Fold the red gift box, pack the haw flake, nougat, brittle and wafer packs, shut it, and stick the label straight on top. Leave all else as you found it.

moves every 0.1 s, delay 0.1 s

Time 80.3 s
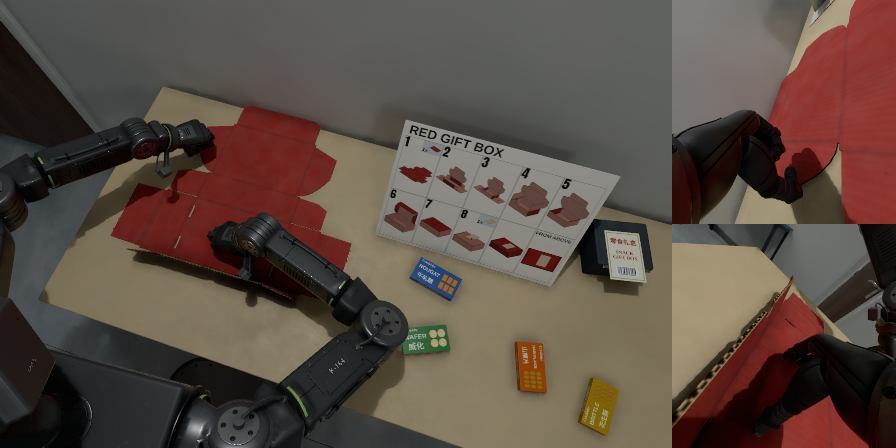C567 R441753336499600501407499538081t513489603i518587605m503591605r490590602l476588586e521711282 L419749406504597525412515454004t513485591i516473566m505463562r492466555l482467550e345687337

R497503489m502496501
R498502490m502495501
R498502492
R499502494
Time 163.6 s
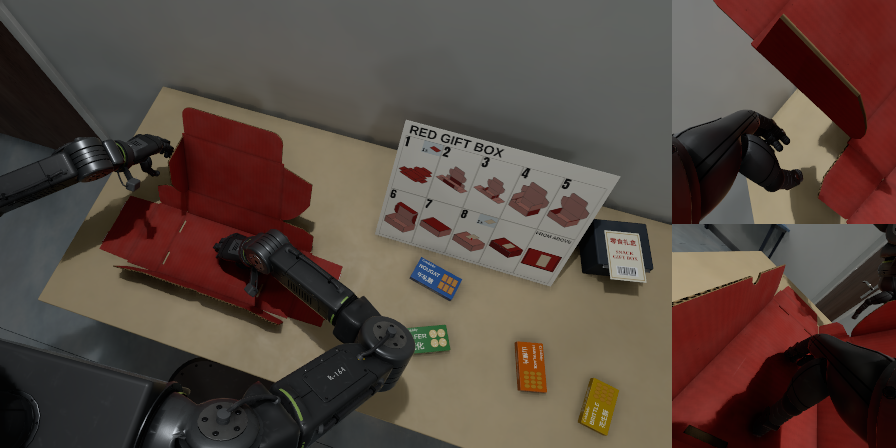C567 R445753330497600502409497540081t513489603i517589604m504589605r490590602l477588586e520694272 L401731383505600508448509415033t513484604i518437605m503439605r489438602l477436592e324682319

R500506499 L506515498t500496500i500504500m500504500r500505500l500505500
Rt500503501 L508518498t500497500i500504500m500504500r500505500l500505500
Rm499502501 L508519499t500497500i500504500m500505500r500505500l500505500
L508520499t500497500i500504500r500505500l500505500
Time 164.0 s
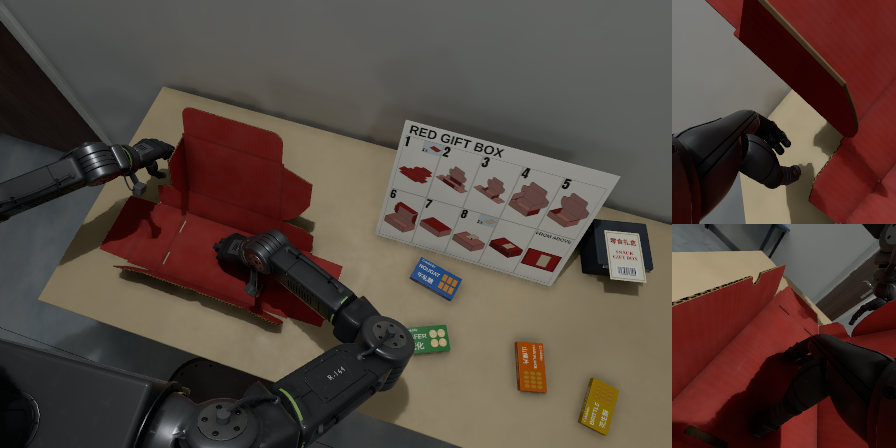C567 R445753330497600502409497540081t513489603i517589604m504589605r490590602l477588586e520694272 L403736383505600507448509415023t513479604i517442605m503444605r489444602l477443592e327685319

L507519499t500496500i500504500m500504500r500505500l500505500
L507518498i500504500m500505500r500505500l500505500
Rm499503500 L506516498t500496500i500504500m500505500r500505500l500504500
L504512499t499496500i500504500r500503500
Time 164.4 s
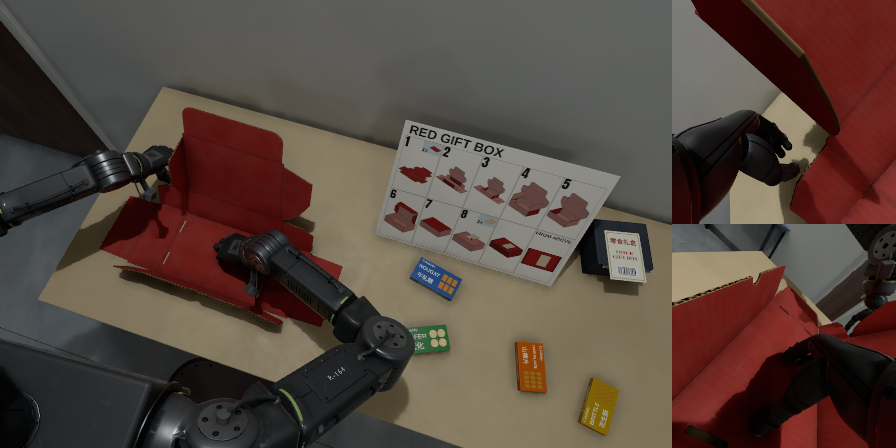C567 R445753330497600502409497540081t513489603i517589604m503589605r490590602l477588586e520694272 L406743383505600507448509415014t513475604i518447605m503450605r489450602l477449592e330689318

L503509499t499496500i500504500
R500505499 Lt500496500i500504500
Lt500498500i500501500m500501500
L500500500t501490497i500505498m500503499
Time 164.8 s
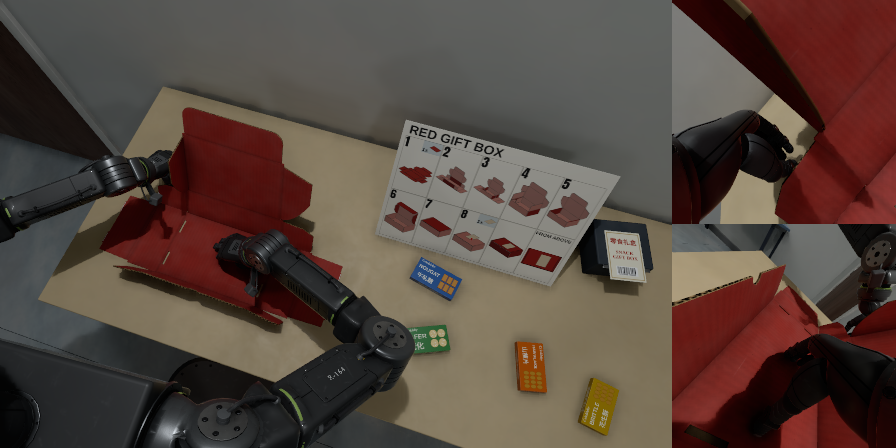C567 R445753330497600502409497540081t512489603i517589604m503590605r490590602l477588586e520694272 L407746383505600508448509415006t513471604i518452605m503452605r489452602l477450592e331690318

R500505499499500499500 Lt500499500i500501500m500501500
Lt501493498i500504499m500502499
Lt500503501i500499501m500499500
Lt500498500i500501500m501500500
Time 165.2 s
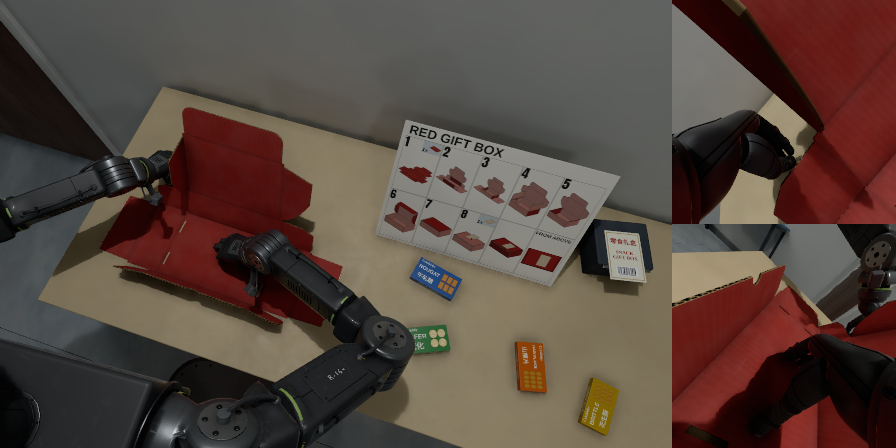C567 R445753330497600502409497540081t512490603i517589604m503590605r490590602l477588586e520694272 L407746383505600508448509415000t513466603i518454605m503454605r489452602l477450592e331690318

Lt499503502i500498501m500498501
R500506500 L497500498
Rt501502501 L493500496
L488499491t500501500
L486499487
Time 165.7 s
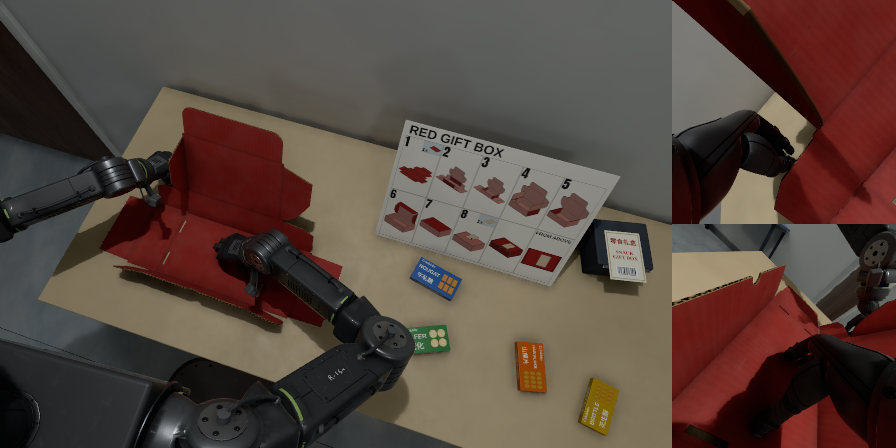C567 R445753330497600502408497540081t513489603i517589604m503590605r490590602l477588586e520694272 L405746381505600508448509415003t512468605i518453605m503453605r489452602l477450592e329690317

R500505499 L486498483
L488498480
L491498478
L495498477
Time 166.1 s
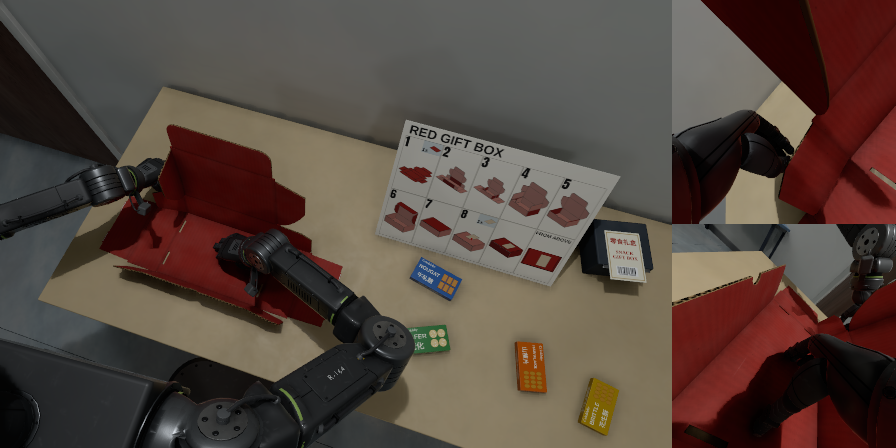C567 R445753330497600502408497540081t513489603i517589604m503590605r490590602l477588586e520694272 L401745375505600508448509415002t512468605i518453605m503453605r489452602l477450592e323689314

L498498477t500502500e490498494
L501497476
L503497476
L504497476t501501500
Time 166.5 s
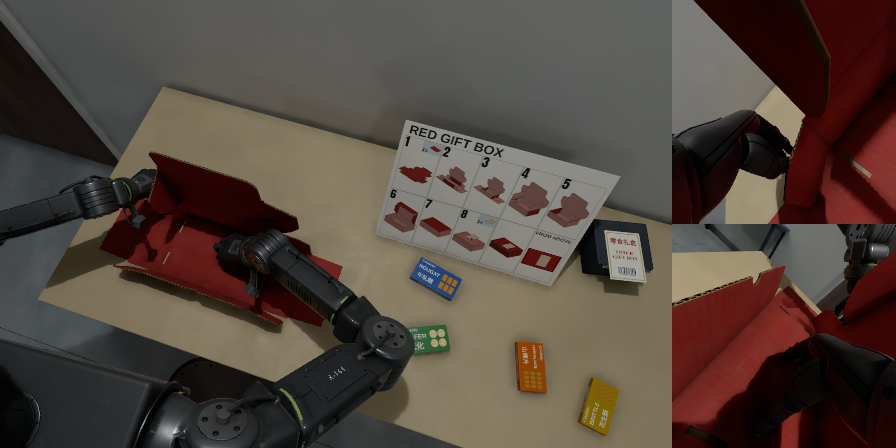C567 R445753330497600502408497540081t513489603i517589604m503590605r490590602l477588586e520694272 L401744367505600508448509415003t512469604i518453605m503453605r489452602l477450592e320689311

L505497477t501501500
L506497477
L510498478
R500506499 L513498480
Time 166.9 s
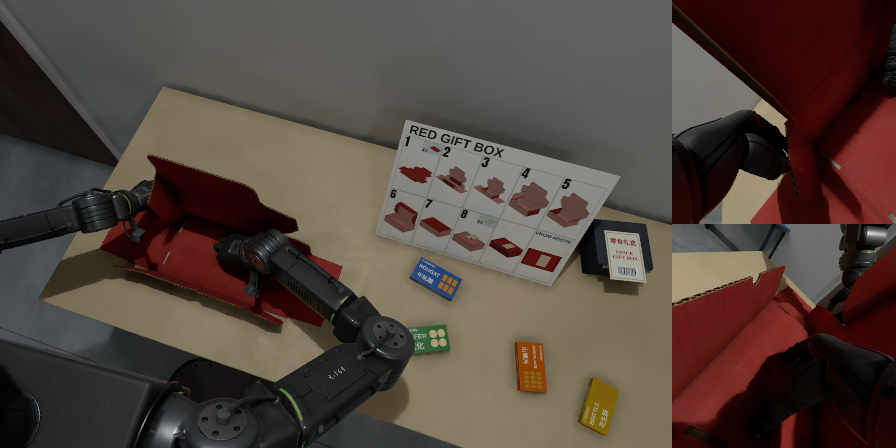C567 R445753330497600502408497540081t513489603i517589604m503590605r490590602l477588586e520694272 L403743360505600508448509415003t512469604i518453605m503453605r489452602l477450592e319690309

L516499483
L520500484
L524501486t500499500
Rt500505501m500500501 L526502489i501502499
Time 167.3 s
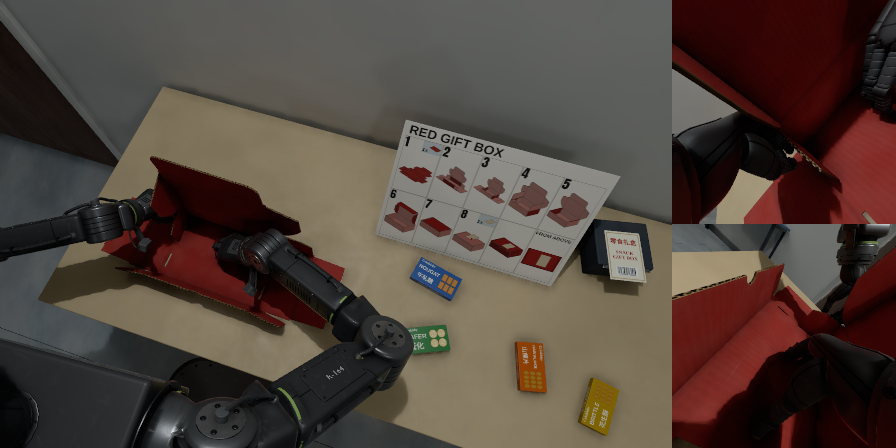C567 R444753330497600502409497540081t513488603i517589604m503592605r490590602l477588586e520694272 L408743355505600507449509414004t513469604i517453605m503453605r489452602l477450592e322693309

L524503493
Rm501498502 L519504498
Rt500503501 L514503500
Rt499501500m500496502 L510502501i501499501
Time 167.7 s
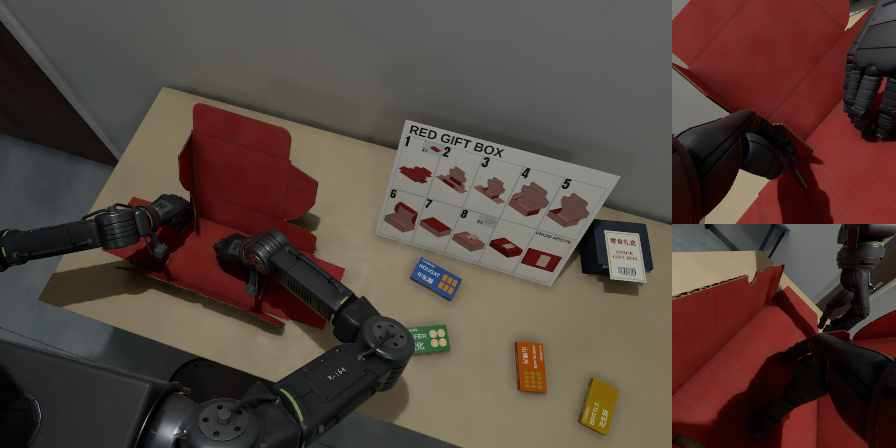C567 R445753330497600502409497540081t513489602i517589604m503593605r490590602l477588586e520694272 L415744353505600507448509415002t513468604i518454605m503453605r489452602l477450592e328697311

Rt499499499m500496501 L506501500
Rt498497499m501495501 Li500498501
R501506499t498496498m501495501
Rt498497499m501494502
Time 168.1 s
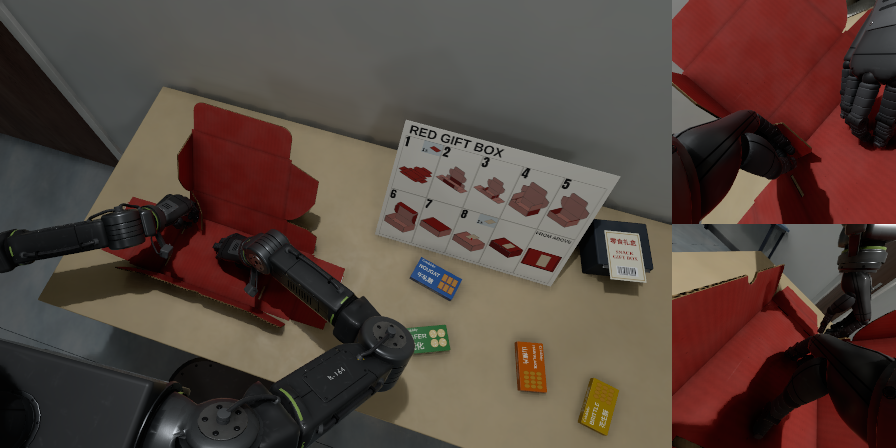C567 R445753330497600502409496540081t513487601i517589604m503592605r490590602l477588586e520694272 L417744353505600508448509415003t513468604i518454605m503453605r489452602l477450592e329698311

Rt499499499
Rm501494502
Rm501493502 Li500498500
hold
R501506498m500492502
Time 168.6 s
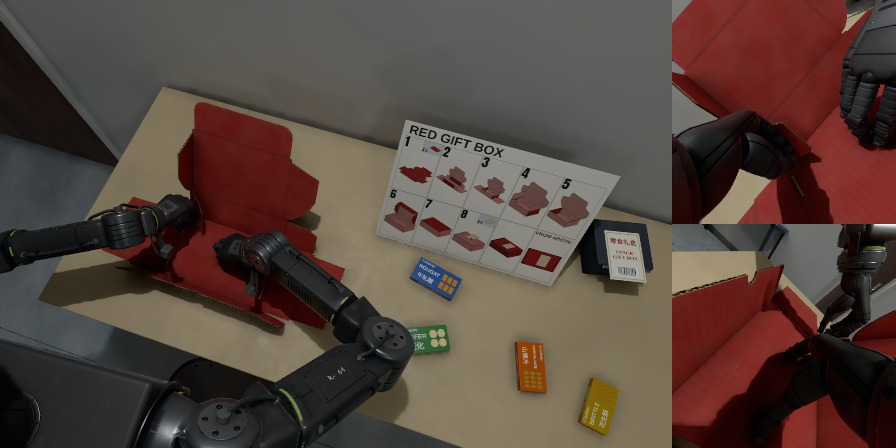C567 R445753330496600502409496540081t512486600i517589604m503592605r490590602l477588586e520694272 L417744353505600508448509415003t513468604i518453605m503453605r489452602l477450592e329698311

hold
Rm500491502
hold
Rm501490502
hold
Rt501501500m501490502 L501500500
Rm501489502 Li500500501
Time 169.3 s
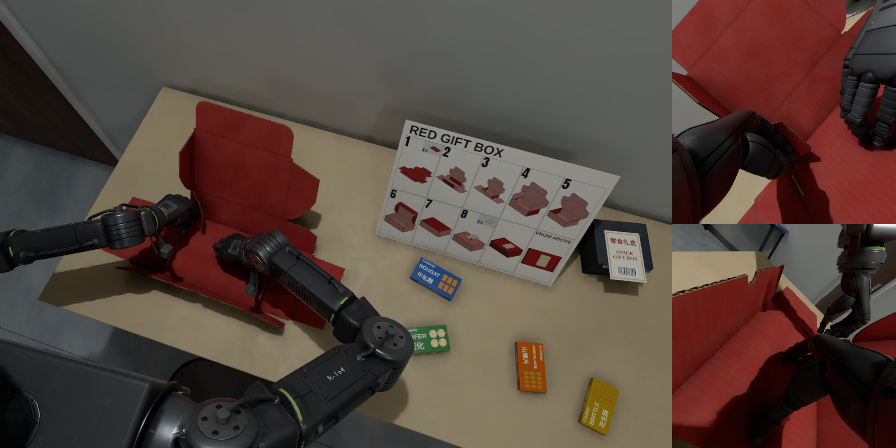C567 R444754330496600503409496540081t512485600i517589604m503592605r490590602l477588586e520695272 L417744353505600508448509415003t513468604i518452605m503453605r489452602l477450592e329698311

hold
hold
Rt500500501m500488502
L500500500
R502506498 Li500500499
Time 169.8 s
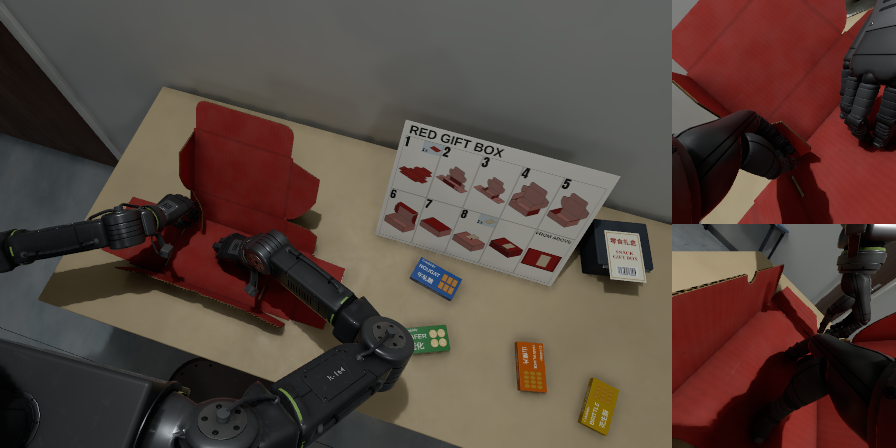C567 R444754330496600503409496540081t512485600i517589604m503591605r490590602l477588586e520695272 L417745354505600508448509415003t513468604i518453606m503453605r489452602l477450592e329698311

Rm501487502 L495499499
Rm501487503 L486498497500501500500e486490498
L473493494500504500500
L461487491500508500500i500499500
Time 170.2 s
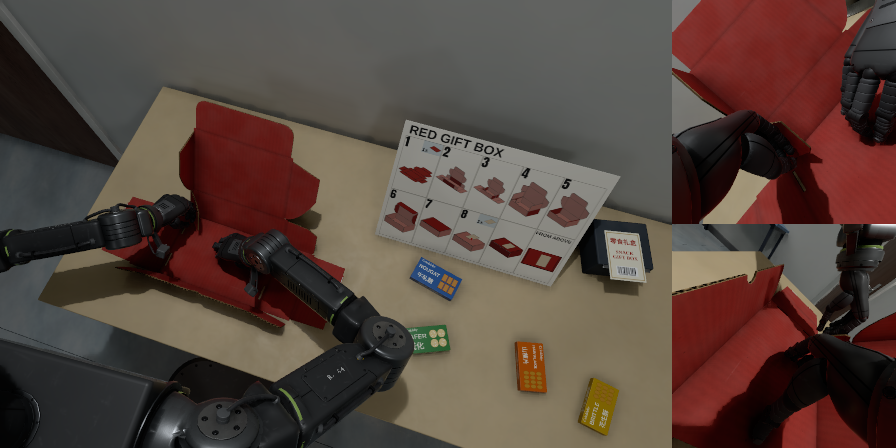C567 R444753330496600503409496540081t512485600i517589604m504591605r490590602l477588586e520694272 L413744353505600508447509416003t513468604i518453605m503453605r489452602l477450592e325695310

Rm500486502 L455479488500512500500
L455473484500516500500
R502507498 L460468480500518500500
Rm500486502 L467467475499520500500
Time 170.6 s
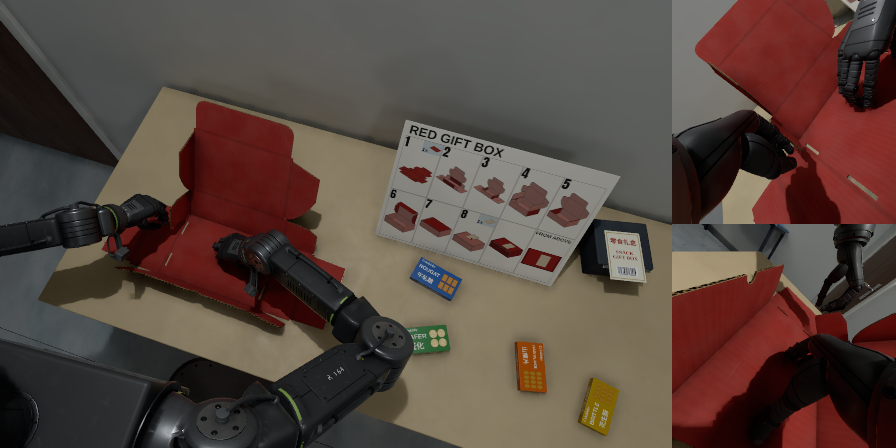C567 R444753330496600503409495540081t512484600i517589604m503591605r490590602l477588586e520694272 L398736348506600507434510425003t513468604i518453605m503453605r489452602l477450592e309681305

Rm500486503 L472470470499520500500
L476475466499520500500
Rm500486503 L478483459499520500500
L479491452500521500500
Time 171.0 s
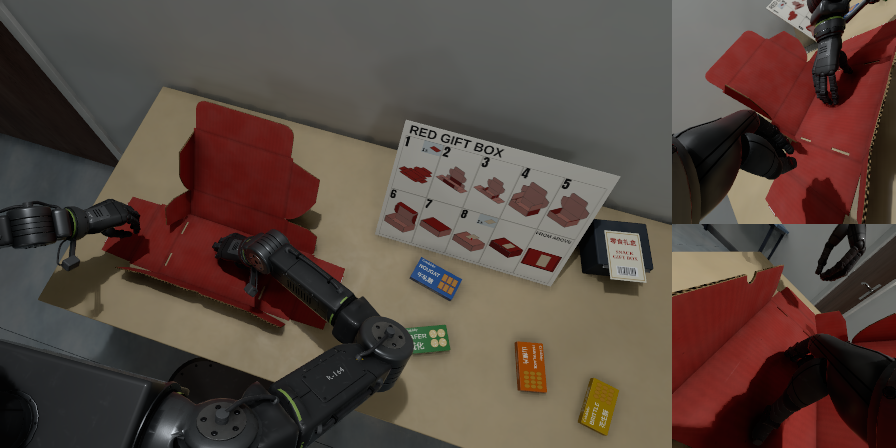C567 R444753330496600503409495540081t512484600i517589604m503590605r490590602l477588586e520694272 L389727337507600505419509442003t513468604i518453605m503453605r489452602l477450592e299666297

Rm500485502 L480498447500521500500
L482505444499520500500
L488515448499518500500
L497529456499514500500
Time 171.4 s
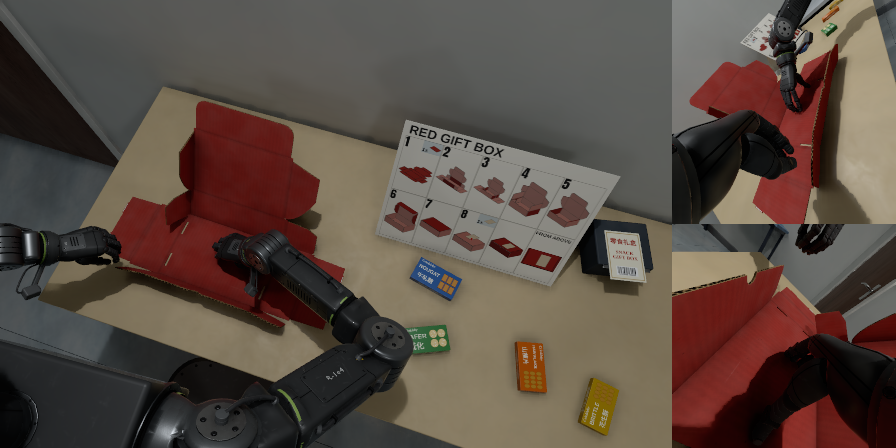C567 R444753330496600503409495540081t512484600i517589604m503590605r490590602l477588586e520694272 L383728319509600504408509463003t513468604i518453605m503453605r489452602l477450592e293656288

L505538466499510501500
Rm501485502 L511541475499507501500
L511536483
L510529488500503500500
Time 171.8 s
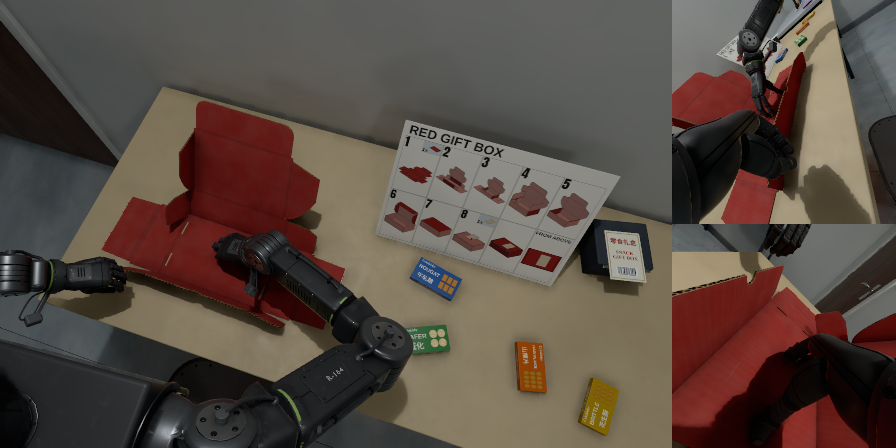C567 R444753331496600503409495540081t512484600i517589604m504590605r490590602l477588586e520694272 L385741310508600502404509472003t513468604i518453605m503453605r489452602l477450592e295664290

L507519492
hold
hold
L501500499
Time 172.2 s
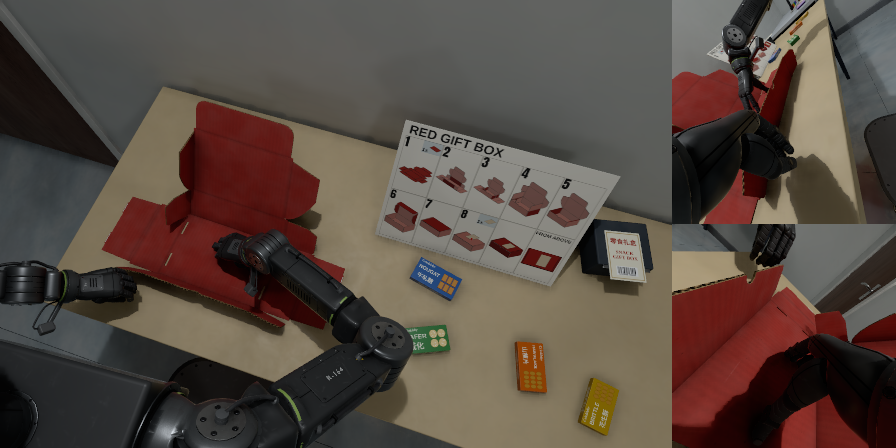C567 R444753331496600503409495540081t512484600i517589604m504590605r490590602l477588586e520694272 L386746308509600502404509473003t513468604i518453605m503453605r489452602l477450592e296668290

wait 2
L499500504
L496500509
Rm500485502 L494500517
L492499522
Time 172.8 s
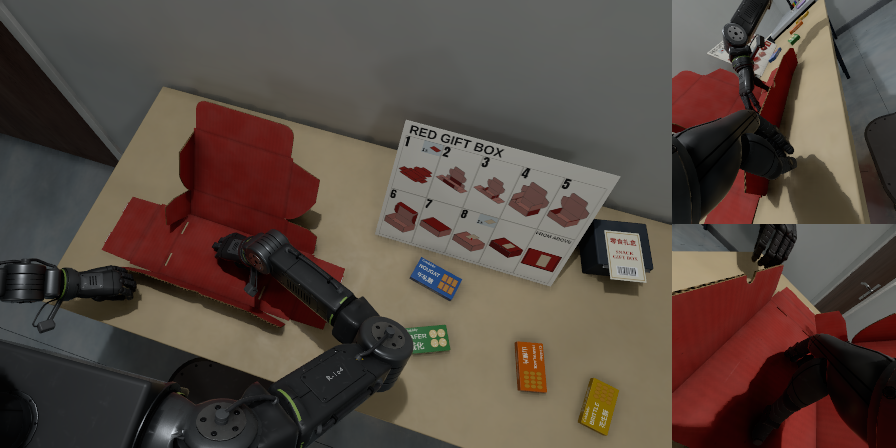C567 R444753331496600503409495540081t512484600i517589604m504590605r490590602l477588586e520694272 L385746311509600502404509473003t513468604i518453605m503453605r489452602l477450592e296667291

L494498526
L496498528
L500498528
L503498528
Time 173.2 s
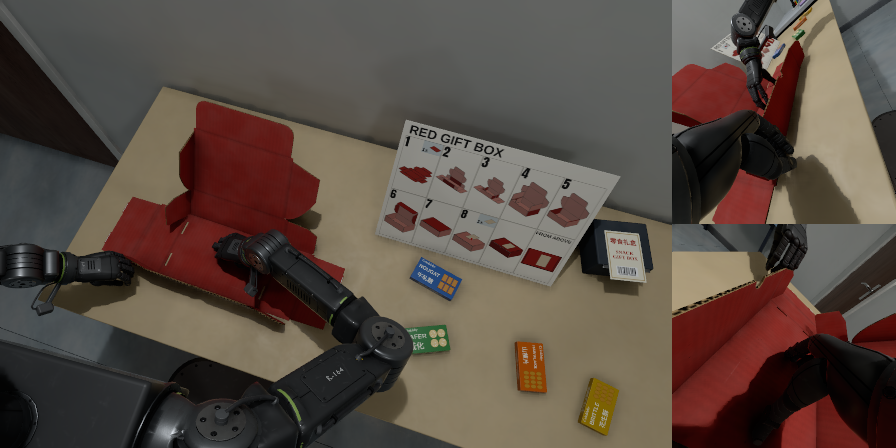C567 R444753330496600503409495540081t512484600i517589604m503590605r490590602l477588586e520694272 L383745320509600502404509473003t513468604i518453605m503453605r490452602l477451592e297666293

L507498527
L510498526e510505516
Rt499502500 L515497524
R503507497 L518497523
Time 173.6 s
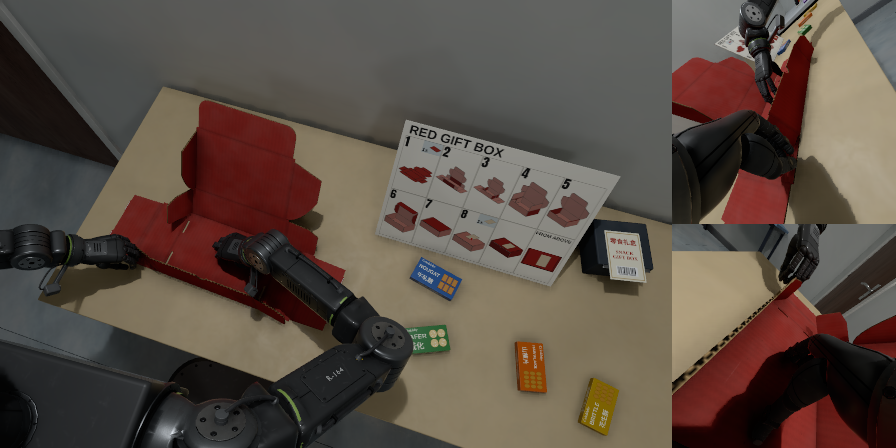C567 R444753331496600503409495540081t512485600i517589604m502588605r490590602l477588586e520694272 L386745329509600502404509473003t513468604i518453605m503453605r490455601l477450592e300668298

Rt500502501 L522497520r499497501
R502508496t501503503m503489503 L525497517r499495502
Rt501503503 L528498512r499494502
R502509495m503492504 L530498507r499492503
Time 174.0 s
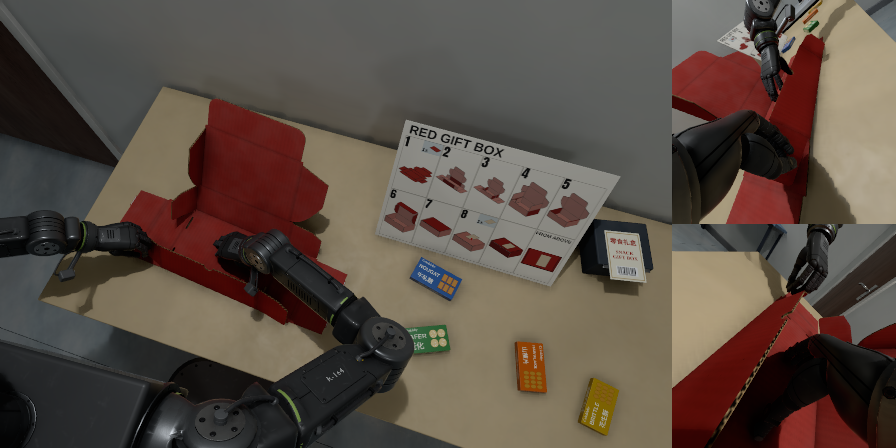C567 R445752331496600504409494541081t512488603i517589604m500583605r489590602l477588586e520694271 L392744334509600502404509473003t513468604i518453605m503454605r490458600l478453591e304672303

R501509496m504495504 L531500501r499490503
R501509496m505498504 L533501497r499488504l499496501
R501509496m506501503r501500500 L533503493m500494502r498486504
R500509495m506506502 L532504490m500492503r498485505l498495501
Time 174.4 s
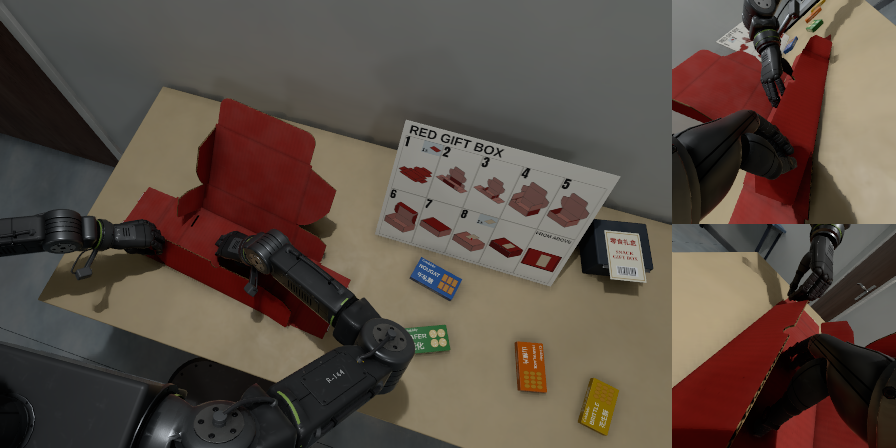C567 R445751331496600505409494541080t513489603i517589604m500575606r489590602l477588586e520693271 L401743334509600503404509472000t513468604i518453605m504459603r491461599l478454591e309677307

R500509496m506511502 L528505488m500490504r498483505l498494502
R500508497m506515501 L524506487m500489504r498481506
Rm507516500 L518505488m500494502r498482505l499495501
Rm505512498 L511502489m500501499r499492502l500499500
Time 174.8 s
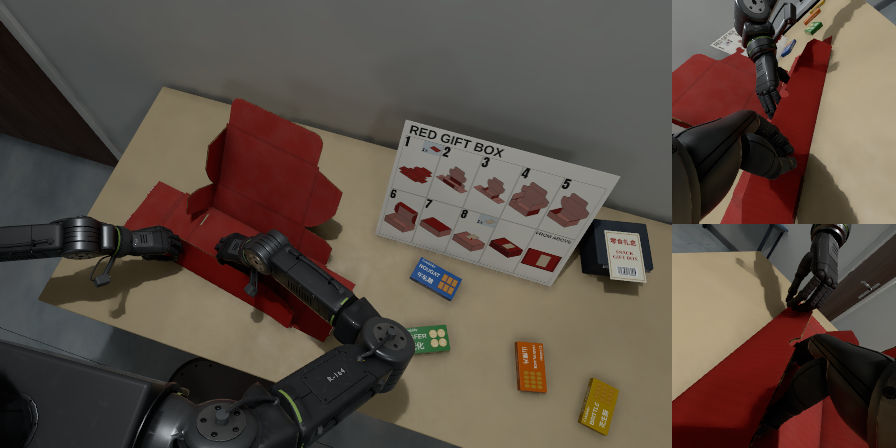C567 R445753330497600502409496541081t513489603i517589604m506584607r490590602l477588586e520694271 L410745330508600503404509473005t513468604i518453605m504449606r489447603l476448593e313683308

R499504498m504512498 L505500492m500504499r499495501l501502499
Rm503508498 Lr500498501l501503499
R500504499 Lr500499500
R500504499m500501499 Lr500501500
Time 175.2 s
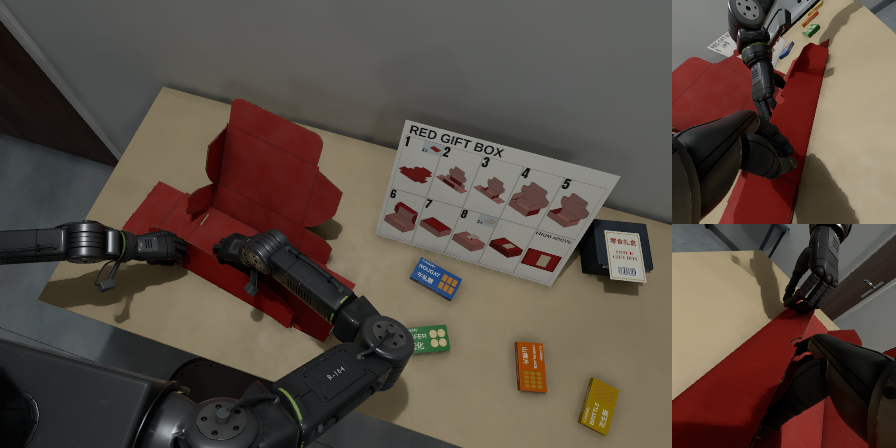C567 R445753330498600502409497540081t512488603i518589604m509595605r490590602l477588586e520694272 L411745329509600503404509473003t513468604i518453605m504453605r489445604l477450592e314684308

R500505499t501502501m499499499 L500501499r500502500
Rm498498500 Lr500503500
R500505499m498497500 Lr500503500
R501505499t502503501m497496501 Lr500503499
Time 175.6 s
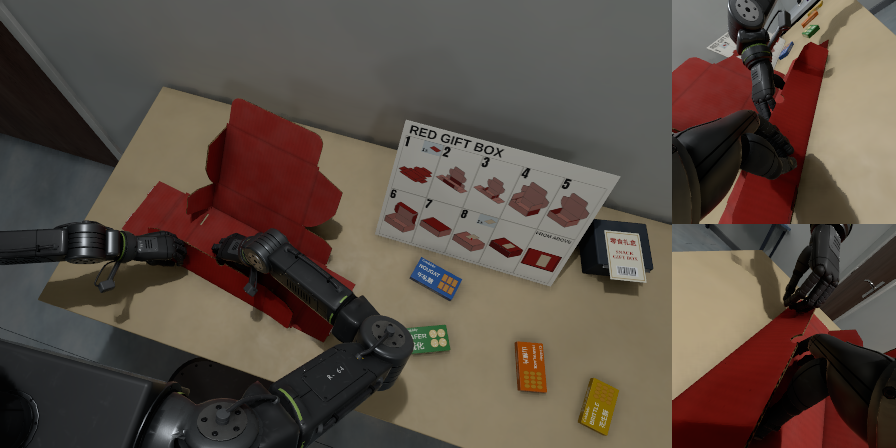C567 R445753330498600502408498540081t512488602i518589604m508595604r490590602l477588586e519694272 L411745328509600503404509473003t513468604i518453605m504453605r489450603l477451591e314684308

R501506499m497495501
Rt502504502m496494502 Lr500502499
Rt503505502m496493502 L498500498
Rt503506502m496492502 L494500495500501500500
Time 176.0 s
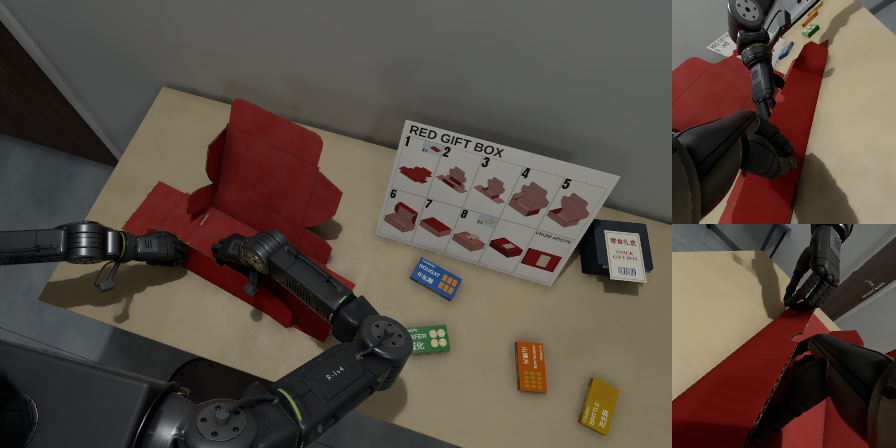C567 R444754330498600502408497540081t511487602i517589604m507595604r490590602l477588586e519694272 L410745328509600503404509473003t513468604i518453605m504453605r489452602l477451591e314684308

Rm495491502 L489500490
Rt503506502i501500500m495490502 L484500485500502500500
Rt503507503m495489503 L481500482499502500500l499499501
Rt504508503m495489503 L478500482499503500500
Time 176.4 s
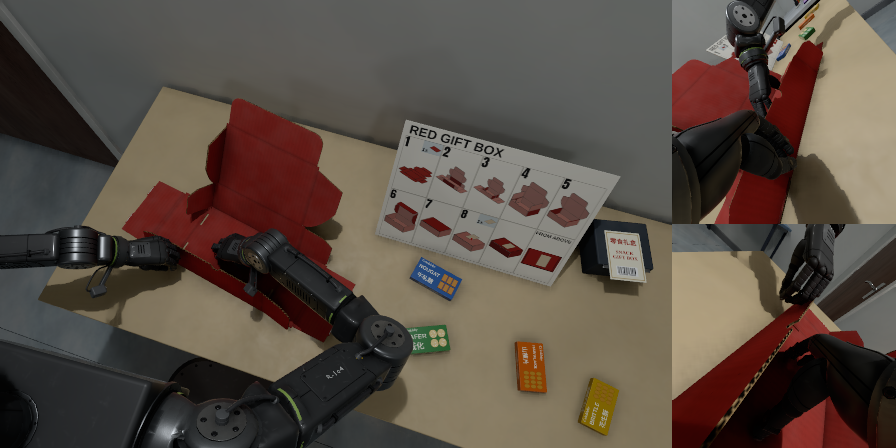C567 R444753330498600502408497539081t512487602i518588604m505593604r490590602l477588586e519694272 L406745324509600503404509475003t513468604i518453605m504453605r489453602l477451592e310682305

Rm495488503 L477500484499503500500
Rt504508503 L476501486500503500500
Rt504509503i500502500m496488503 L476502489l500501500
Rm497487503 L478502491500502500500
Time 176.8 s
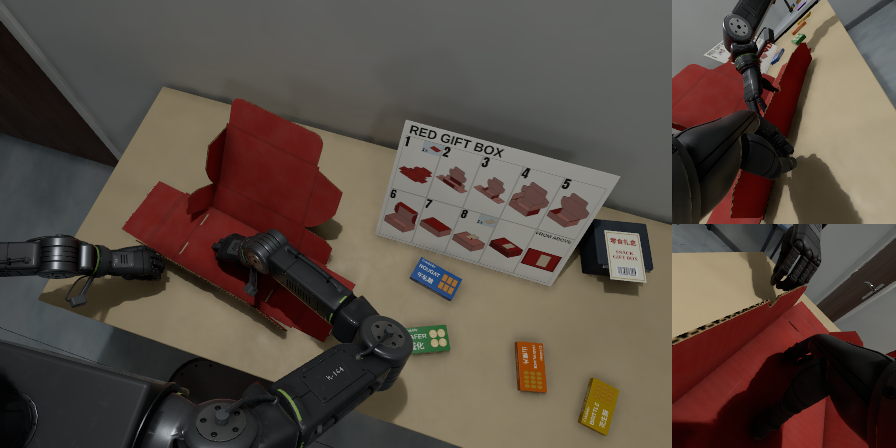C567 R444753330497600502408497539081t512488602i518588605m503592605r490590602l477588586e519694272 L397745319509600502403509478003t513468604i518453605m504453605r489453602l477450592e304676300

Rt504509503 L482502493500502500500
Rt504509503m498487502 L486501495
Rm498486502 L491501497
R503506499
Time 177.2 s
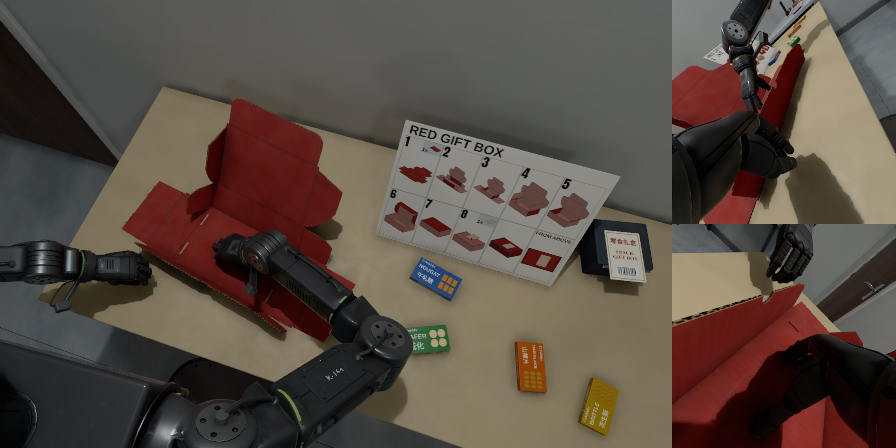C567 R444753330497600502408497539081t513489603i518590604m503592605r490590602l477588586e519694272 L392746317509600502403509480003t513468604i518453605m504453605r489453602l477451592e300672297

Rt504509503m498486502
hold
R502506499m499486502
Rm499486502
R501500499500500500500t503509502m499485502
R501499499499501499500m500486502
